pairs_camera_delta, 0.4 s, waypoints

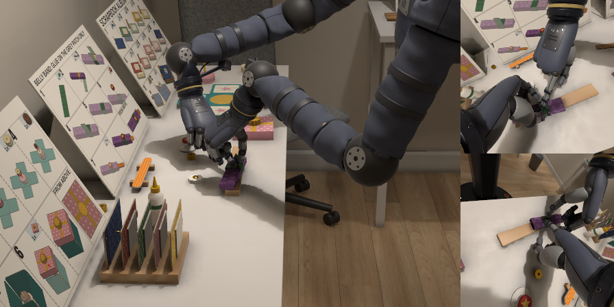R -55 -2 1763, -3 86 52, 45 47 -76, 1, tips 33 78 95, 28 148 92, 5 40 64, -10 37 59, -22 38 54. L -1 10 1664, 21 76 61, 98 -17 -12, 17, tips 15 -24 125, 15 -69 125, 6 -44 74, -10 -40 66, -21 -39 60. Camera 740, -3 -91 -41

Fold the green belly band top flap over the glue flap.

R: position x=+0 y=+0 z=+0 rotation rx=+0.1 ry=-0.1 rz=+0.1 grip=-1 thumb thumb_x=+0 thumb_y=+0 thumb_z=+0 index index_x=+0 index_y=+0 index_z=+0 middle middle_x=+0 middle_y=+1 middle_z=+0 ring ring_x=+0 ring_y=+0 ring_z=+0 little little_x=+0 little_y=+0 little_z=+0 | L: position x=-3 y=+4 z=+3 rotation rx=+0.2 ry=+3.1 rz=-9.3 grip=-1 thumb thumb_x=+0 thumb_y=+0 thumb_z=+0 index index_x=+0 index_y=+1 index_z=+0 middle middle_x=+0 middle_y=+0 middle_z=+0 ring ring_x=+0 ring_y=+0 ring_z=+0 little little_x=+0 little_y=+0 little_z=+0
